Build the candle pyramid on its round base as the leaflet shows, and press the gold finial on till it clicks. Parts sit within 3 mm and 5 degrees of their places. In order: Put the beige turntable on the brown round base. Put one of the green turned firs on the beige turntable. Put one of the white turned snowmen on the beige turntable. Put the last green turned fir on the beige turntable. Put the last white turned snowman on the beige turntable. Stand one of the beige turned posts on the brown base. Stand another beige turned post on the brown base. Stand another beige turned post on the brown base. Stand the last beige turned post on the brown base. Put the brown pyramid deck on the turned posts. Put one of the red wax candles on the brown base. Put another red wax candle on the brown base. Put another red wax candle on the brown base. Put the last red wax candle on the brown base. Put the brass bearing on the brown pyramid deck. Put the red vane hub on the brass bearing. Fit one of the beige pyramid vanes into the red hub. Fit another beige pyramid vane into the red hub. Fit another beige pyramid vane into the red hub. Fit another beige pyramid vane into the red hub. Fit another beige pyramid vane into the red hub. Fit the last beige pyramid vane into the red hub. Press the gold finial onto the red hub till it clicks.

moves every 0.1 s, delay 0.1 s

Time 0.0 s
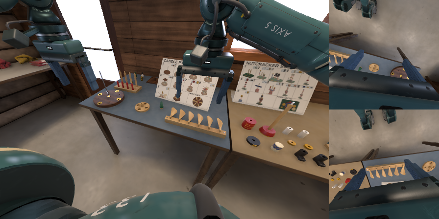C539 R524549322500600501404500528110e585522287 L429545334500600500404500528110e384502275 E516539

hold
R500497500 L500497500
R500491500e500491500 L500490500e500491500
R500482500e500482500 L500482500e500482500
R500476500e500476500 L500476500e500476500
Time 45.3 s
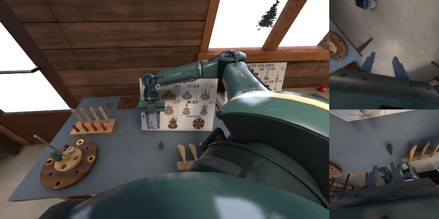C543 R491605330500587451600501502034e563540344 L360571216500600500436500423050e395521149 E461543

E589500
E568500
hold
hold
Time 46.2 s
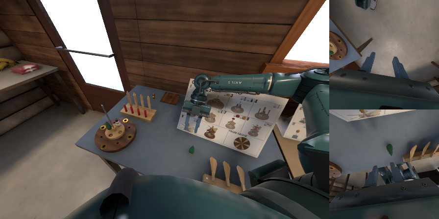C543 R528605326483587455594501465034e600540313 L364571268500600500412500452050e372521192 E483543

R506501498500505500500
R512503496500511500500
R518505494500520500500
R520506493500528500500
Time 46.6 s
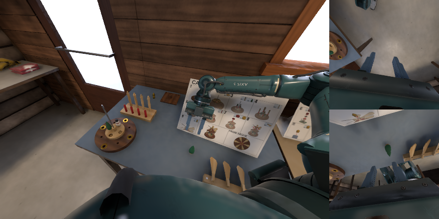C543 R532606324475587458587501451044e607541307 L364571268500600500412500452050e372521192 E483543

R521508493500533500500
R519509494499535500500
R516513494499532500500
R511516493500525501500
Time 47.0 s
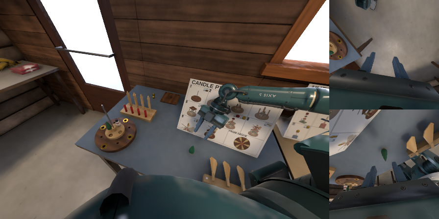C543 R540610322458587473554500416044e619542290 L364571268500600500412500452050e372521193 E483543

R504518493500515500500
R497516495500507500500
R495510498
hold
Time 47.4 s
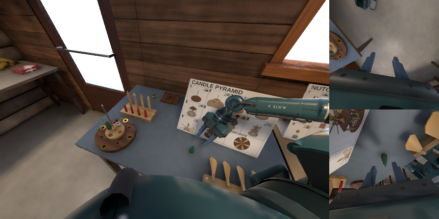C543 R540616319454586480541501409044e621543287 L364571268500600500412500452050e372521192 E483543

hold
hold
R498505499
R495510497
R491517495
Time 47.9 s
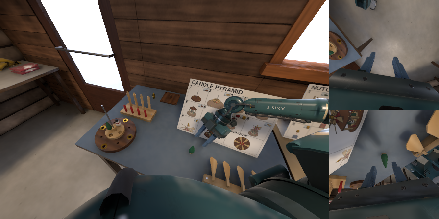C543 R539618319454587480541501409044e621544288 L364571268500600500412500452050e372521193 E483543

R488522494
R487526494
R486527494e488504519
R488523495e489505516
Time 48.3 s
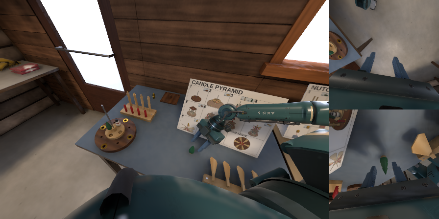C543 R534628317454587480541500409044e617546295 L364571268500600500412500452050e372521193 E483543

R491516497
R495509497
R499503499
hold
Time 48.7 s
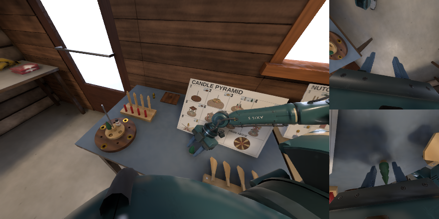C543 R531633315454587480541500409044e614548297 L364571268500600500412500452050e372521192 E483543

R500500500500500500479
hold
hold
hold
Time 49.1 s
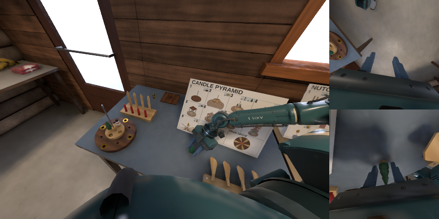C543 R531633315454587480541501409029e614548297 L364571268500600500412500452050e372521193 E483543

hold
hold
R500500500500500500497
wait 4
R500493500500500500495
R498484501
R488476504500500500504
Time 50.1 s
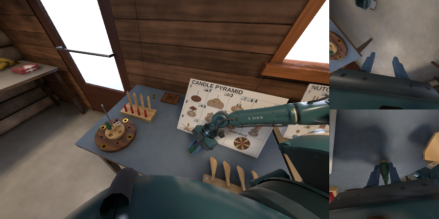C543 R531631315454587480541501409026e615547297 L364571268500600500412500452050e372521192 E483543

R475473507
R459475511
R448479514
R443483515e457497541
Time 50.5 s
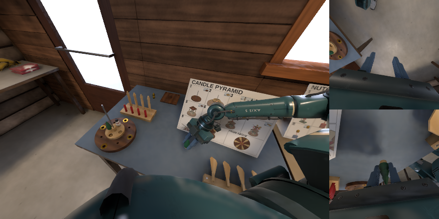C543 R518621319454587480541500409026e607546307 L364571268500600500412500452050e372521193 E483543

R442486515e454496538
R442488515e451495534
R441488515e450499529
R442488516e450498524
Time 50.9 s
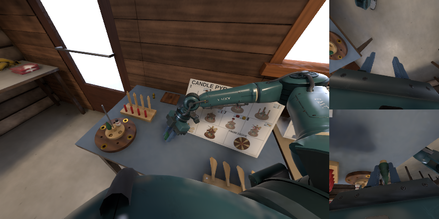C543 R494615325455587479541500409026e586545322 L364571268500600500412500452050e372520192 E483543

R442489515
R441491516
R442495515
R442500514
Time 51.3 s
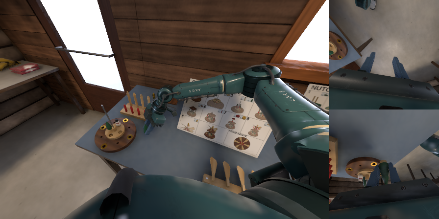C543 R469611331455587479541500409026e562545329 L364571268500600500412500452050e372521192 E483543

R443504514
R446508513501501500500
R451511511
R462512509
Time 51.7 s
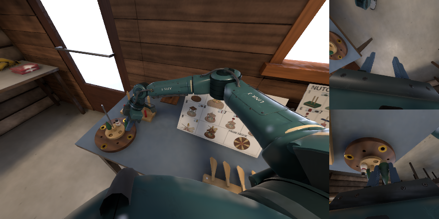C543 R445613337455587479541500409026e538549328 L364571268500600500412500452050e372521192 E483543

R475513506
R489514504
R497514502
R501508502
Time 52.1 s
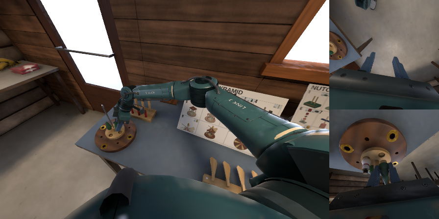C543 R436618339454587480541500409026e530554325 L364571268500600500412500452050e372521192 E483543

R501503500
hold
hold
R500503501
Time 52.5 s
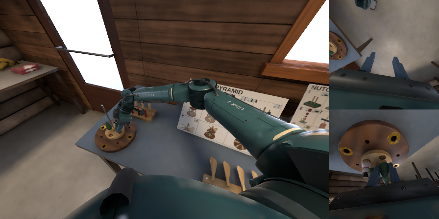C543 R436619339454587480541501409026e530554325 L364571268500600500412500452050e372521193 E483543

R500505501501500501500
R501507501
R501506501
R500505501
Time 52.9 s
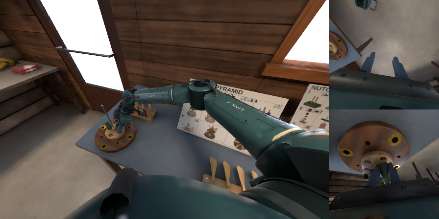C543 R436622339454587481541502409026e530555325 L364571268500600500412500452050e372521193 E483543

R500504500
R500504500
R500505500
R500506500
